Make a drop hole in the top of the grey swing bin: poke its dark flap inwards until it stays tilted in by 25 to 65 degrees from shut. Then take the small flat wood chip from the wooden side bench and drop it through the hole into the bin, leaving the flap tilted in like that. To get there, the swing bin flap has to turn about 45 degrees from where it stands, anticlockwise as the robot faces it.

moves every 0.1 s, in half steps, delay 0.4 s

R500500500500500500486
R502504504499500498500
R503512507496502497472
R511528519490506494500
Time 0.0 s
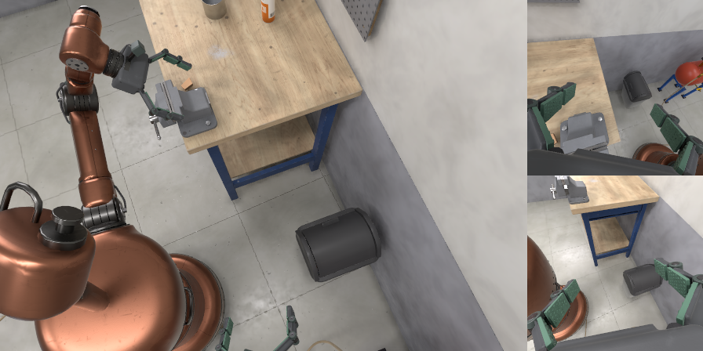C571 R491721242503568574595475520138e497743138 L439707382574567500492510401138e346737395

R520548532482510491472
R530572548475514485500
R539594561470516484475
R547610569469516482500
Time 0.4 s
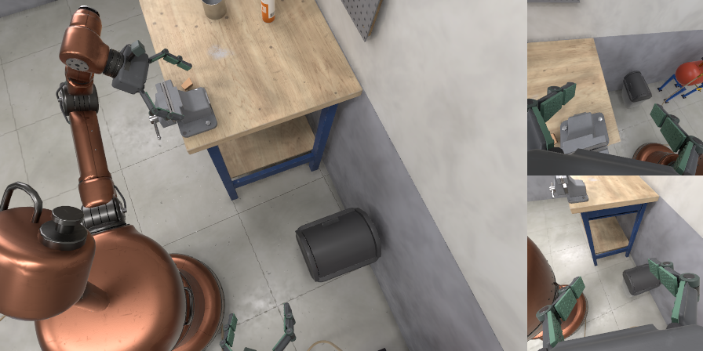C571 R492723243504569573595474519114e497743139 L439707382574567500492510401138e346737395

R548620572469516482477
R553624572472516483500
R552626570474514484477 L497498499
R551626569478514486500
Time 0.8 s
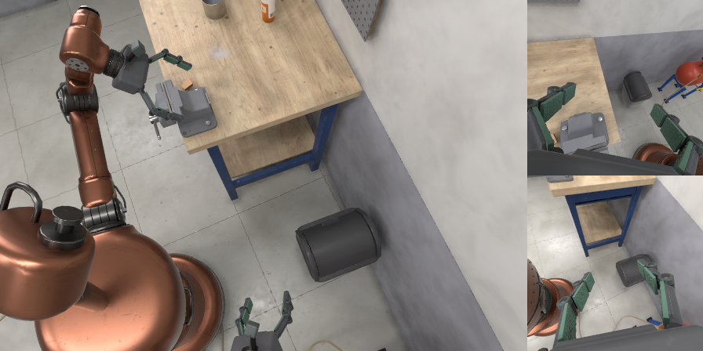C571 R496733250513577563594470517084e500739143 L439707382574567500492510401138e346737395

R553628568483510488478
R552630566487508491500
R554630565490506494475
R553630563494506496500
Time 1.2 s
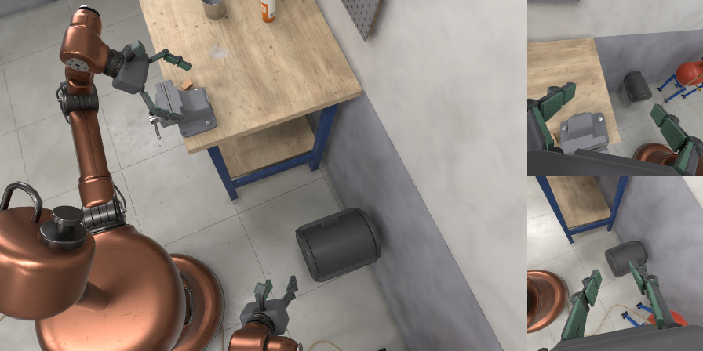C571 R504752261524584549592465514055e506739154 L439707382574567500492510401138e346737395

R554630565495504498478
R554630565
R554632565500502500483
R554632565
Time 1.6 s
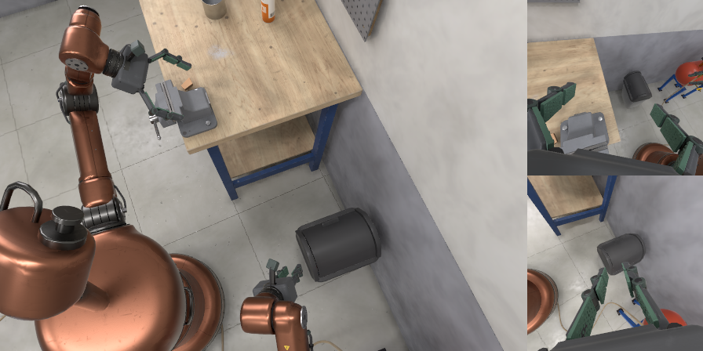C571 R513774273530586541591462513023e512748167 L439707382574567500492510401138e346737395

R554630565
R555630567503500501500
R554628570
R554630570503500501500
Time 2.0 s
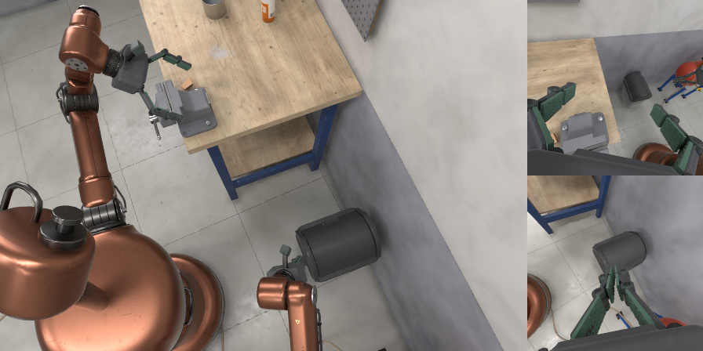C571 R522794283531587539592462513000e514758174 L439707382574567500492510401138e346737395

R552630570
R552630570503500501500
R550628571
R547628570501502502500
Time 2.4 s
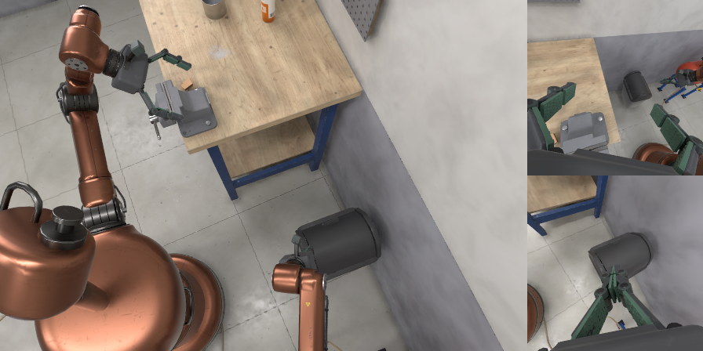C571 R530814293530587539592463512000e513769181 L439707382574567500492510401138e346737395

R547624569
R540618560499502498500
R533606550499502498500
R525586537
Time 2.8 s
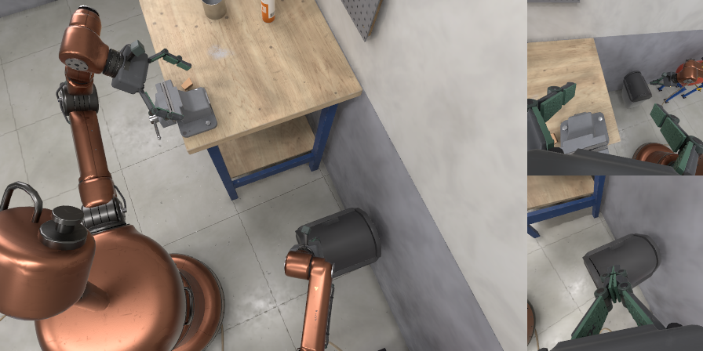C571 R537831303529587540592463512000e512777188 L439707382574567500492510401138e346737395

R516564523499502498500
R508540512
R504522505499502498500
hold
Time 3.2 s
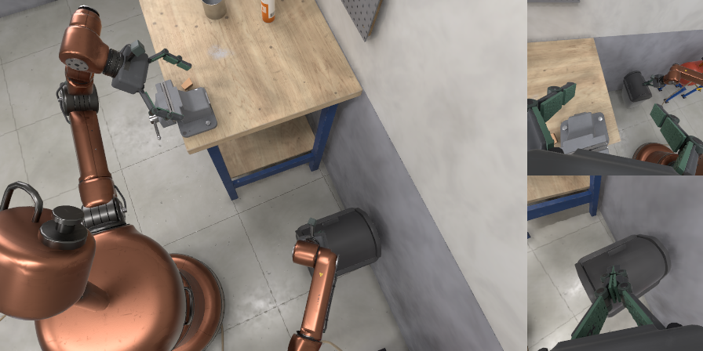C571 R543848312529588538592464512000e510785200 L439707382574567500492510401138e346737395

hold
hold
R499502498
R499510498
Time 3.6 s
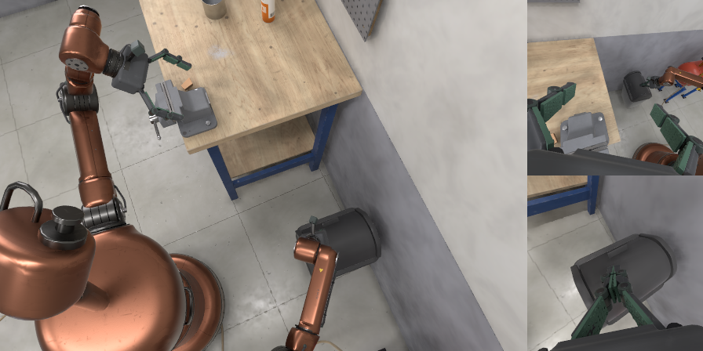C571 R545855314530588537592463511000e508788204 L439707382574567500492510401138e346737395

R500522496
R503546492
R505568487
R505578487
R506578488
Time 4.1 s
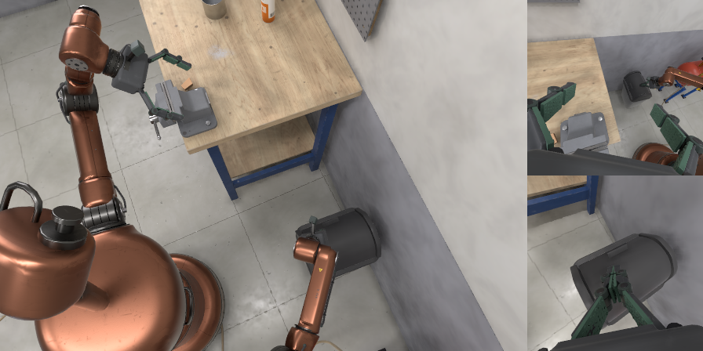C571 R545856314531588537592463511000e508789204 L439707382574567500492509401138e346737395

R503570492
R502564495
R501560497
R499558498
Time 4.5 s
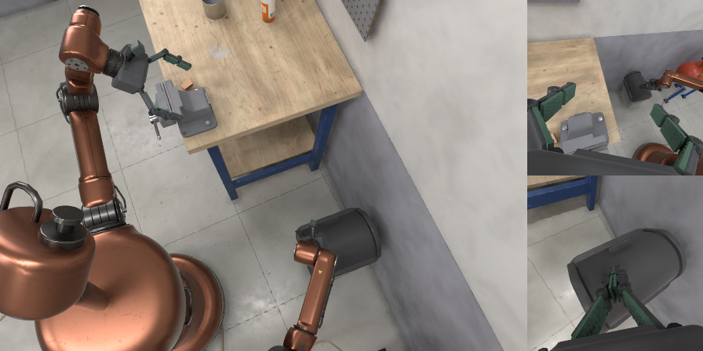C571 R545867312530588537592463511000e506793204 L439707382574567500492509401138e346737395

R499558498
R499558498
R501552497
R499544498
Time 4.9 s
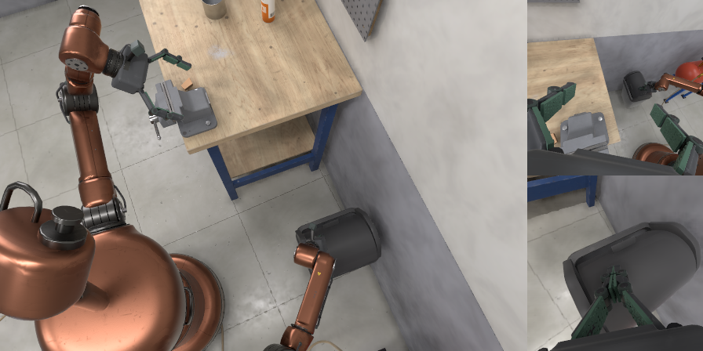C571 R546877312530588537592463511000e503797205 L438707382574567500492510401138e346737395

R500528500
hold
hold
hold
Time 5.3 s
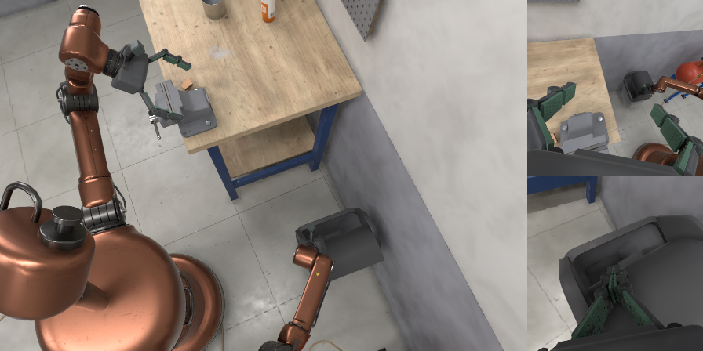C571 R546884312530588537592463511000e502800207 L439707382574567500492510401138e346737395

hold
R500494500 L499496498
R502480499e496480502 L496482497e503488501
R502460499502500499500e493456503 L494464496e502472499
R503438501e487432506 L494444496501500497500e499452498
R501424502e486418509 L494428496e496434495
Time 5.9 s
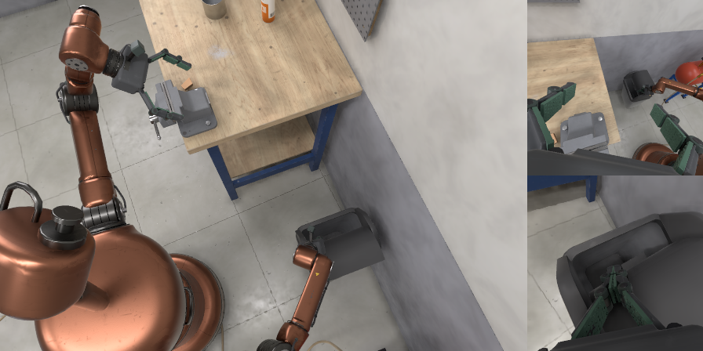C571 R546887312531588537592463511000e500802208 L439707382574567500492509401138e346737395

R498424501e485416510 L497426499e492426493
R500430500e483420511 L500430500e489426492
R499434498e481424511 L499434498e487430491
R500438500e479428512 L499438498e485432492
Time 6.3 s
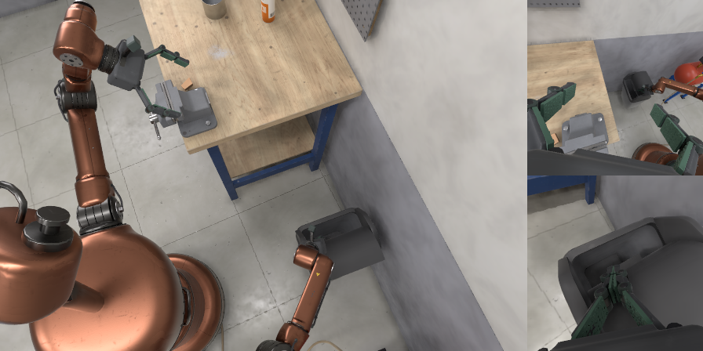C571 R546881311531587538592462511000e500797208 L438702381574567500492510401138e347733395

R498442501e478430515 L500442500e486434494
R498444501e478430515 L503442501500500500500e488434493
R497448499e477432518 L503446501e488436494
R499458498e473436522 L504456500e489444496
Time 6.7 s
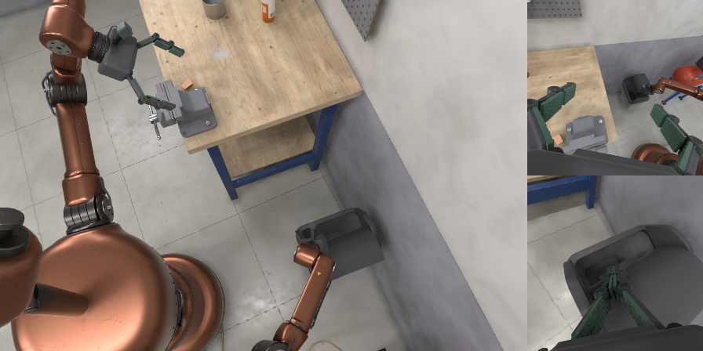C571 R546868312531587538592462511000e497781210 L438690382575567500492510401138e344719394

R498476496498500501500e478454519 L504472500e496464500
Re485474514 L504488500500500500500e501482502
hold
hold
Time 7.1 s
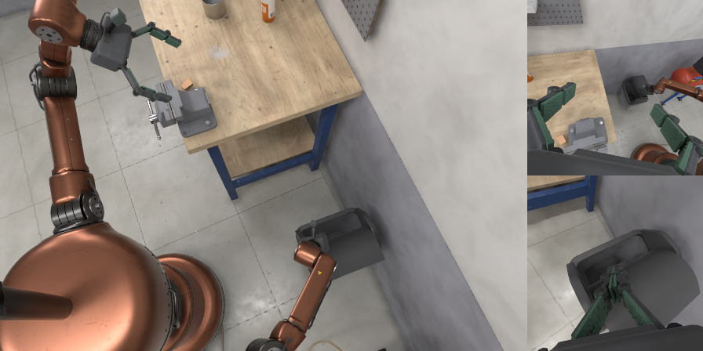C571 R546860312531587538592462511000e493771212 L438681382574567500492510401138e342709393

R500498500
R500496500 L497496499
hold
L500498500500500500492
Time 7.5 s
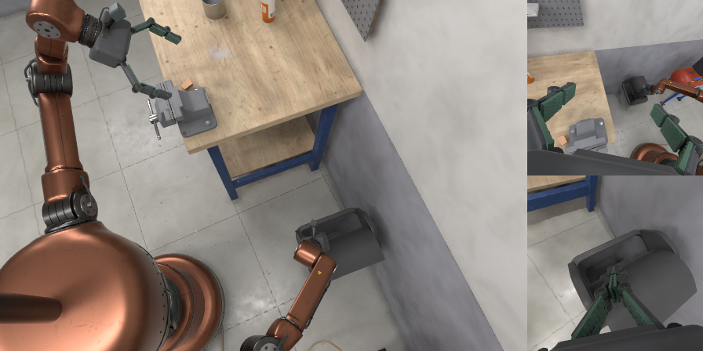C571 R546860312530588537592463511000e491768214 L439680382574567500492510401138e342707393

R500490500 L502502504501500502500
R500480500 L504506509503498505484
R497464490501502502500 L511520523508498512500
R494448474502502504500 L519532540514496520489
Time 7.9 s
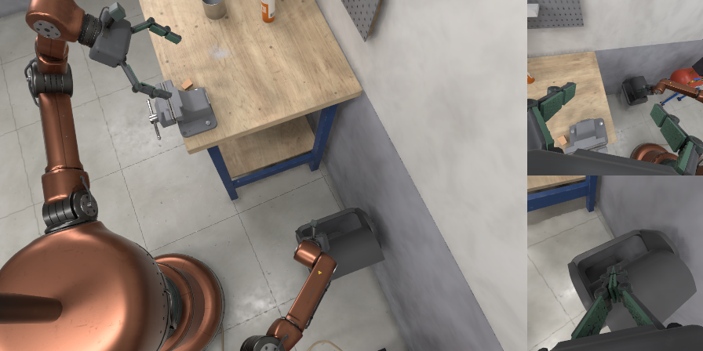C571 R546859312531588537592463511000e491768214 L439680382574567500492510401137e342708393

R486450440503504505500 L525550561520498528500
R478460404503506507540 L528566580524502535487
R468478375503508507540 L524580600526508541500
R464488357504510509540 L517588612526514541486
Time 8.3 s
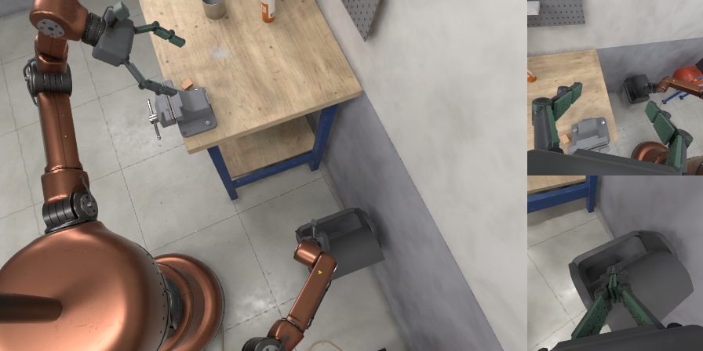C571 R545856311530588537592463511000e492767213 L440682384572569502492511401120e342706393

R462488352506512508540 L507592619525522539500
R460484353509512509540 L495596622524530535487
R460484364509512509537 L484598623520536532500
R462488381510510511500 L474600621519540531487
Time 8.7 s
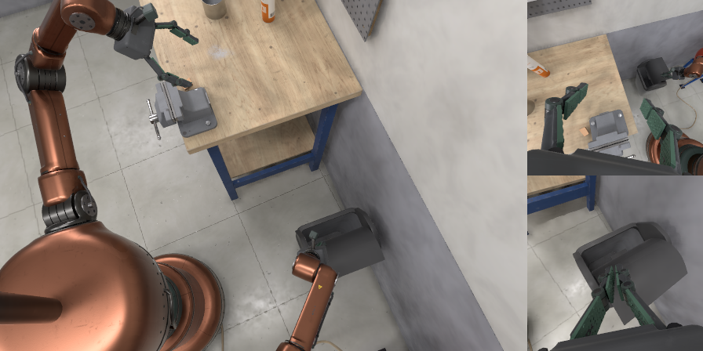C571 R542851298530588538594465507010e497763198 L444692396558581510487521403104e341698390

R468496407509508509500 L465600615516544528500
R476500432506506508500 L455602609514546524487
R486502458504504505500 L446606600510548522500
L437612590505548520488
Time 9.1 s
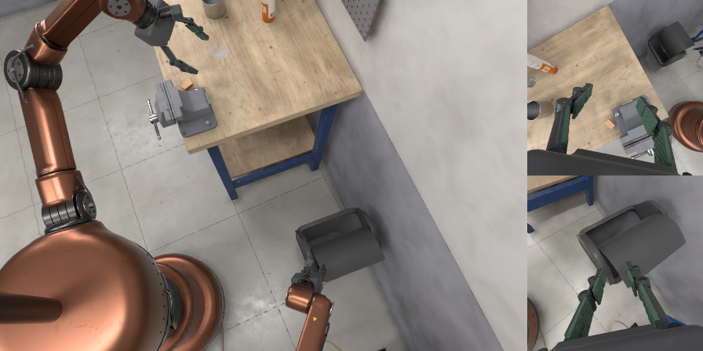C571 R536848274529587540595469499050e496760168 L443708417542590512465528411085e342690388

L429618574497548517500
L423622553490546516494
L422624527481542511500
L426624503470538508500e487546511
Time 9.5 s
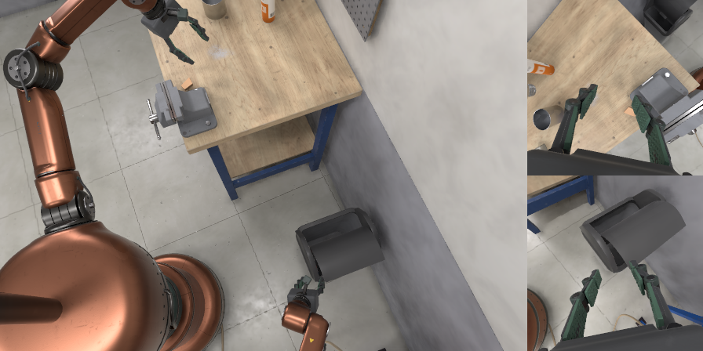C571 R533848265527587542596472495060e493759159 L436724433533594507440527425068e343692388

L438610488466528503500e495514503
L455586480464520500500e510462488
L470562479468512498500e528430480
L480548481470506497500e547428482
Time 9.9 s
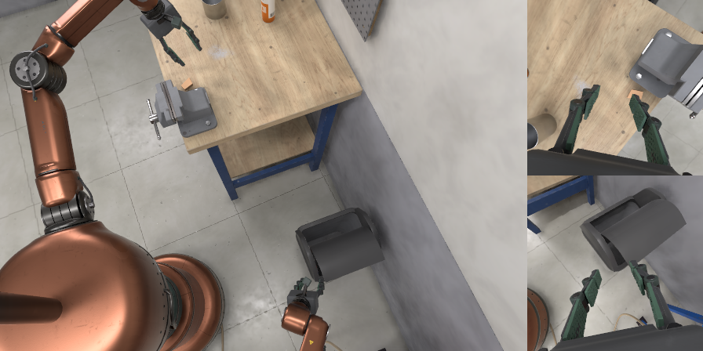C571 R532848265527587542596473495060e493759159 L424743439526596493422517439062e341699390

L487542486471504496500e558446487
L493540490471502494500e564470494
L497532493475502494500e557488499
L499524494482502495500e546498502
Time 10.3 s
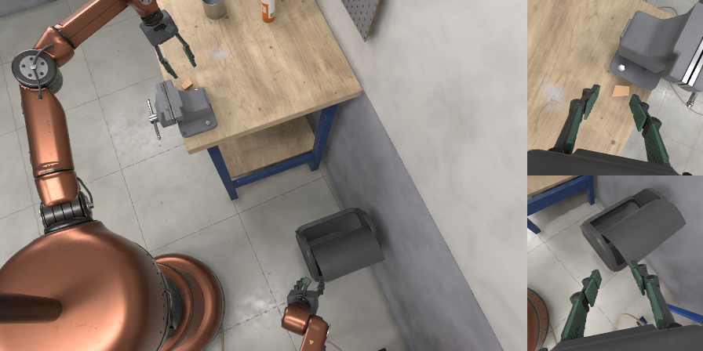C571 R533848265527587542596473495060e493759159 L418756436525593473417506445062e344692389

L501514497489500496500e528502502
hold
hold
hold
